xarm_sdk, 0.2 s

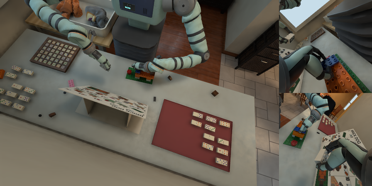R 401 -81 936, -8 3 -100, 36 93 0, 42, tips 12 11 105, 17 66 106, 3 67 106. L 289 90 818, -21 -12 -97, -9 99 -10, 16, tips 14 -19 90, 15 -58 92, 6 -38 53. Base. Camera 777 199 1597, -39 -6 -92, -30 95 6
right.set_servo_cartesian([401.4, -80.5, 936.4, 179.9, -5.0, 159.0])
right.set_gripper_position(448)
right.move_thumb(12.2, 11.1, 104.5)
right.move_index(17.4, 65.8, 105.6)
right.move_middle(3.0, 66.6, 105.5)
left.set_servo_cartesian([289.2, 90.3, 818.5, -174.1, -12.3, -176.4])
left.set_gripper_position(170)
left.move_thumb(14.3, -19.2, 90.3)
left.move_index(14.5, -57.8, 91.7)
left.move_middle(5.6, -38.1, 53.0)
base.move(0.0, 0.0, 0.0)

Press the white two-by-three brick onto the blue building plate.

right.set_servo_cartesian([401.5, -80.7, 936.4, 180.0, -5.0, 159.0])
right.set_gripper_position(294)
right.move_thumb(13.1, 28.8, 101.6)
right.move_index(18.1, 54.9, 103.6)
right.move_middle(3.0, 60.4, 105.3)
left.set_servo_cartesian([290.1, 90.3, 817.2, -174.1, -12.4, -176.9])
left.set_gripper_position(12)
left.move_thumb(13.9, -21.3, 89.1)
left.move_index(14.8, -52.7, 89.8)
